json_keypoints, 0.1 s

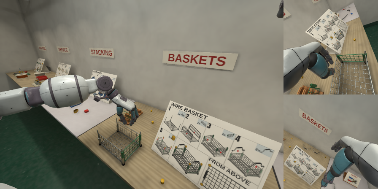R 600 -33 1483, 0 0 -100, 100 0 0, 119, tips 21 -13 152, 30 130 154, 6 130 155. L 594 432 994, 1 -5 -100, -50 86 -5, 15, tips 21 -40 153, 29 -76 154, 6 -76 155. Base. Head 36 25. Camera 215 55 1410, 73 54 -41, 59 -81 0
{"right": {"points": [600.3, -32.9, 1602.7, 530.4, -32.7, 1482.9, 669.4, -32.7, 1482.5], "thumb": [21.3, -13.5, 151.9], "index": [30.0, 129.6, 153.6], "middle": [5.7, 130.2, 154.5]}, "left": {"points": [593.6, 437.4, 1113.7, 585.6, 446.9, 993.1, 603.4, 416.4, 994.7], "thumb": [21.2, -40.2, 152.9], "index": [29.4, -76.1, 154.1], "middle": [5.8, -75.9, 154.6]}, "base": [0.0, 0.0, 0.000], "head": [0.633, 0.428]}

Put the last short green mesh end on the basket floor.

{"right": {"points": [600.8, -33.3, 1602.7, 530.8, -33.1, 1483.0, 669.8, -33.2, 1482.5]}, "left": {"points": [628.9, 477.1, 1110.1, 617.8, 486.5, 989.7, 643.4, 461.7, 990.7], "thumb": [21.2, -40.7, 152.9], "middle": [5.8, -75.8, 154.6]}}
